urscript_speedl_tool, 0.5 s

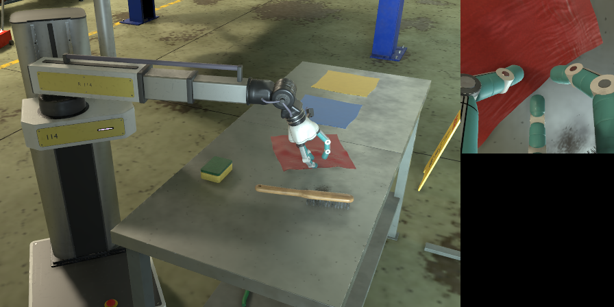R 266 766 1354, 45 89 3, 50 -22 -84, 34, tips 0 -25 146, 21 12 146, -22 13 146. Camera 792, 0 48 88, 100 0 0

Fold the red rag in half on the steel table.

speedl(in_tool([-0.008, -0.005, 0.017, 0.00, 0.00, 0.00]), a=5)
rq_move(194)
set_thumb([0.000, 0.000, 0.000])
set_index([0.000, 0.000, 0.000])
set_middle([0.000, 0.000, 0.000])
